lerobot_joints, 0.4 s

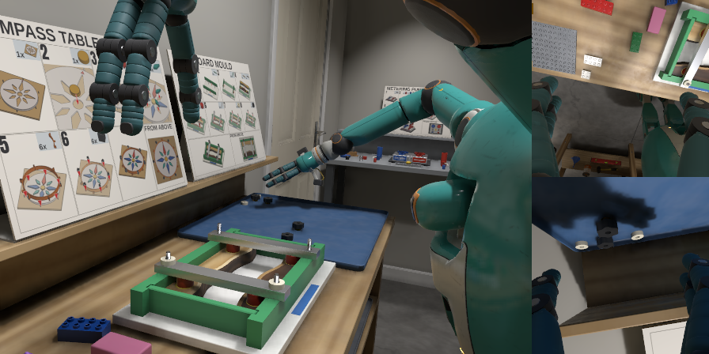R joints 26 108 -44 89 146 -4 -118, 527 -636 949, 82 -8 -57, 18 98 12, 126, tips 0 -76 146, 12 74 147, -12 75 147. L joints 116 79 -66 83 -71 116 -54, 470 337 1198, 0 0 -100, 0 -100 0, 126, tips 0 75 145, 12 -74 147, -12 -74 147. Torso joints 457. Base. Camera 298 702 1218, 19 -96 -19, -98 -21 5
{"right_j1.pos": 25.7, "right_j2.pos": 107.5, "right_j3.pos": -44.3, "right_j4.pos": 88.6, "right_j5.pos": 146.3, "right_j6.pos": -3.6, "right_j7.pos": -118.3, "right_grip.pos": 100, "right_thumb_x.pos": 0.0, "right_thumb_y.pos": -75.6, "right_thumb_z.pos": 145.5, "right_index_x.pos": 11.5, "right_index_y.pos": 73.7, "right_index_z.pos": 146.8, "right_middle_x.pos": -11.5, "right_middle_y.pos": 74.5, "right_middle_z.pos": 146.6, "left_j1.pos": 115.7, "left_j2.pos": 79.2, "left_j3.pos": -66.0, "left_j4.pos": 83.4, "left_j5.pos": -71.5, "left_j6.pos": 115.9, "left_j7.pos": -54.0, "left_grip.pos": 100, "left_thumb_x.pos": 0.0, "left_thumb_y.pos": 75.1, "left_thumb_z.pos": 145.4, "left_index_x.pos": 11.5, "left_index_y.pos": -74.1, "left_index_z.pos": 146.5, "left_middle_x.pos": -11.5, "left_middle_y.pos": -74.1, "left_middle_z.pos": 146.5, "t1.pos": 457.1, "forward.pos": 0.0, "left.pos": 0.0, "turn_left.pos": 0.0}

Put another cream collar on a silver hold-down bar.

{"right_j1.pos": 46.2, "right_j2.pos": 97.4, "right_j3.pos": -61.8, "right_j4.pos": 77.9, "right_j5.pos": 139.7, "right_j6.pos": -5.8, "right_j7.pos": -117.1, "right_grip.pos": 100, "right_thumb_x.pos": 0.0, "right_thumb_y.pos": -74.8, "right_thumb_z.pos": 145.6, "right_index_x.pos": 11.5, "right_index_y.pos": 73.8, "right_index_z.pos": 146.9, "right_middle_x.pos": -11.5, "right_middle_y.pos": 74.5, "right_middle_z.pos": 146.7, "left_j1.pos": 115.6, "left_j2.pos": 79.3, "left_j3.pos": -66.0, "left_j4.pos": 83.5, "left_j5.pos": -71.4, "left_j6.pos": 115.8, "left_j7.pos": -54.0, "left_grip.pos": 100, "left_thumb_x.pos": 0.0, "left_thumb_y.pos": 75.1, "left_thumb_z.pos": 145.4, "left_index_x.pos": 11.5, "left_index_y.pos": -74.1, "left_index_z.pos": 146.5, "left_middle_x.pos": -11.5, "left_middle_y.pos": -74.1, "left_middle_z.pos": 146.5, "t1.pos": 457.9, "forward.pos": 0.0, "left.pos": -0.2, "turn_left.pos": 0.0}
